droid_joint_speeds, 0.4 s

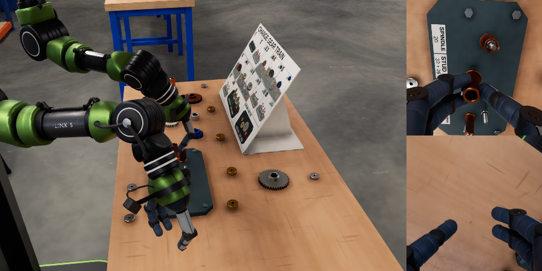R joints 19 -5 105 -24 -67 -143, 454 -395 127, 0 0 -100, -59 81 0, 40, tips 0 -29 145, 12 28 147, -12 28 146. L joints -39 5 88 -25 -61 -136, 473 -44 93, -1 -2 -100, 100 -3 -1, 6, tips 0 12 145, 12 -12 146, -12 -10 146. Torso joints 845. Base. Camera 469 -949 698, 7 84 -53, 99 -10 -2

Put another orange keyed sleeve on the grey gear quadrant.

[0.00, 0.00, 0.00, 0.00, 0.00, 0.00, 0.68, 0.000, 0.000, 0.000, 0.000, 0.000, 0.000, 0.000, 0.000, 0.000, 0.00, 0.00, -0.02, 0.00, 0.01, 0.01, 1.00, 0.000, 0.000, 0.000, 0.000, 0.000, 0.000, 0.000, 0.000, 0.000, 0.000, 0.000, 0.000, 0.000]
